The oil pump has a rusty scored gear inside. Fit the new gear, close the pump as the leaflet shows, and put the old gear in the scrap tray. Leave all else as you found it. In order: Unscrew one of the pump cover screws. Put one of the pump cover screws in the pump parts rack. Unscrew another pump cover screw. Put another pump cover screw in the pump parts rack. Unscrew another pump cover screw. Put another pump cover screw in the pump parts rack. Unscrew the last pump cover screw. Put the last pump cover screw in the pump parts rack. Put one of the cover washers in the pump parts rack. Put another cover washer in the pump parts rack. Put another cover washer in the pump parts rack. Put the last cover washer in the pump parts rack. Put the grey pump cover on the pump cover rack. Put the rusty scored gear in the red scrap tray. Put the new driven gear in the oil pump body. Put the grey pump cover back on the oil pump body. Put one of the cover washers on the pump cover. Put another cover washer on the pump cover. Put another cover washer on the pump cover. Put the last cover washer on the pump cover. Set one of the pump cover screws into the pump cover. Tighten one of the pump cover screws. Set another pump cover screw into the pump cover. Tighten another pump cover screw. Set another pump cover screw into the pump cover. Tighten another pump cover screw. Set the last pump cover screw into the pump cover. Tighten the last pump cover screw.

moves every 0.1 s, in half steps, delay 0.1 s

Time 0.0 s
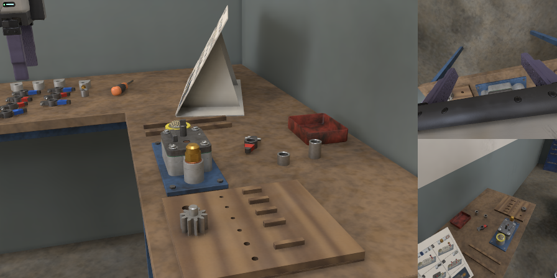C521 R418541439500600500475500597110e439504354

hold
B503502500
B512507500
B524514500
B535521500
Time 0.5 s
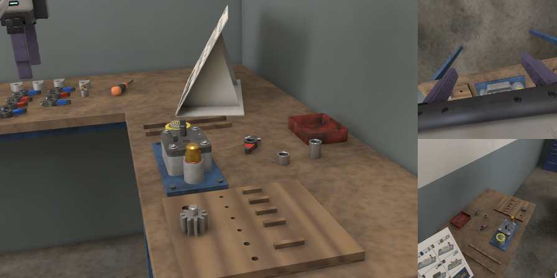C521 R420540441500600500475500597110e440504356

B544527500
B551531501
B554533501
B554533500
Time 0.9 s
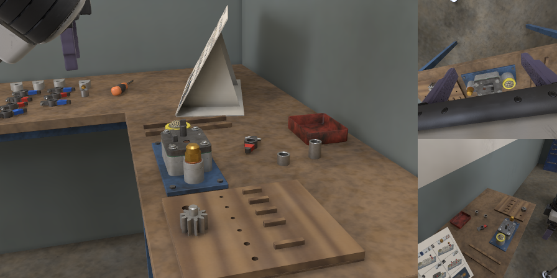C521 R436541458500600500475500597110e455504370

B552531500
B547528500
B539523501
B529517500
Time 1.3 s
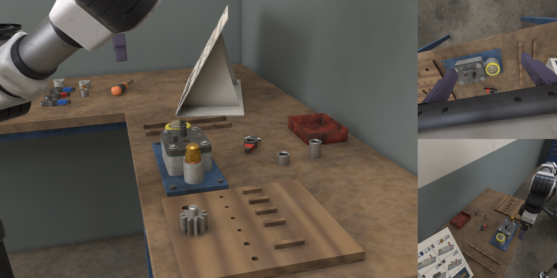C521 R455541477500600500475500597110e476504392

B517510500
hold
hold
R497498512501500498500 B500500500
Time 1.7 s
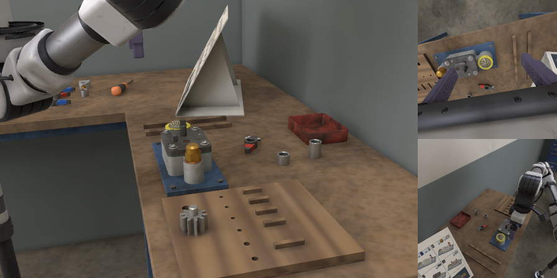C521 R459541481500600500475500597110e480504396

R500500528501500496500
R500502548500500494500e524496553
R500500560502500490500e533500574
R499498573503498488500e537502590
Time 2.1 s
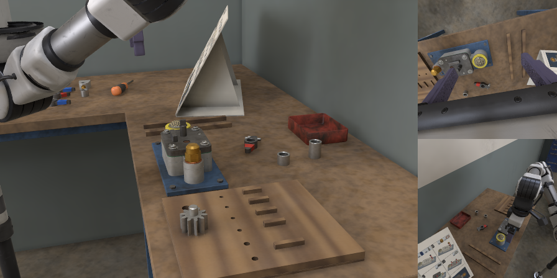C521 R459541488503600500475501597110e482503402

R498498581505498487500e529494594
R496500587505500487500e525498600
R497498587504500484500e515494598
R499498588504498484500e505492595
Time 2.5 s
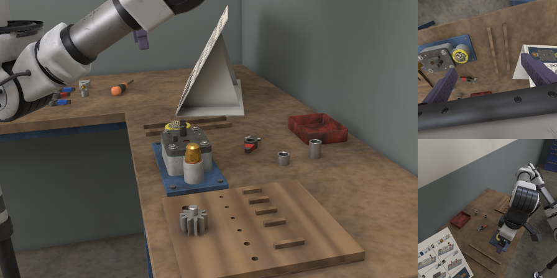C521 R459540508514599503474501597110e490502427

R501498589505498487500e505500597
R500498591505500487500e498498592
R502496591505500487500e487490587
R500492591504498484500e488502590
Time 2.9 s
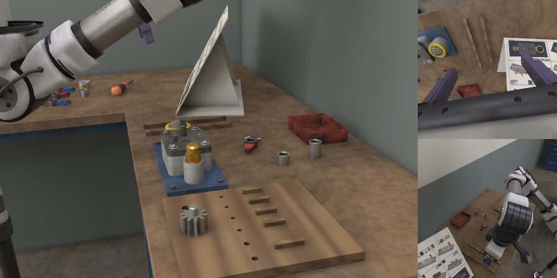C521 R459540524522597505474501597110e490501442

R499494588504498484500e486508589
R499498588505498487500e479500580
R501496589505498487500e469490572
R501494589506498485500e466490570
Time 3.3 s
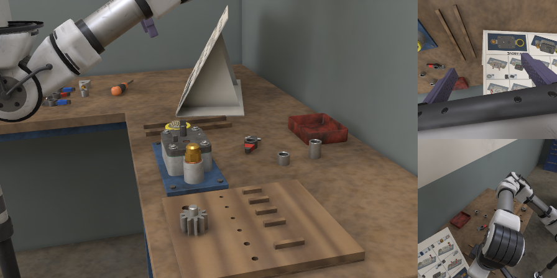C521 R459539543532594507473502596110e486501461

R501496589504500484500
R501496589503500486500
R503494590505498487500
R504494588506498485500
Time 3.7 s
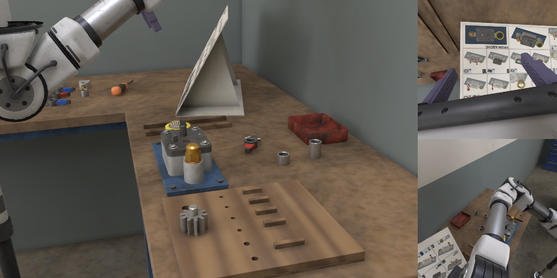C521 R459538562541591509473503596110e478499476

R503494585506498485500
R500496580505498487500
R500496569504498489500
R501498552503498493500
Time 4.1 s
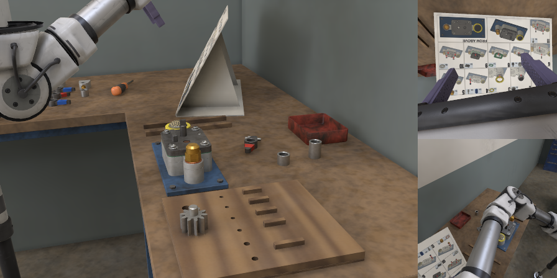C521 R460537579550586512472503596110e469500490

R501498535502500494500
R502500518501500496500
hold
hold
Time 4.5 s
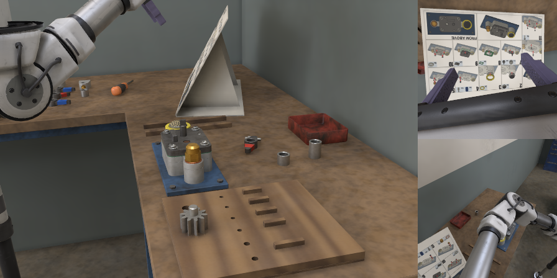C521 R460536586553584513472503596110e464501496

hold
R503504488499500502500
R505506472499500504500
R509510456498500506500e537504467
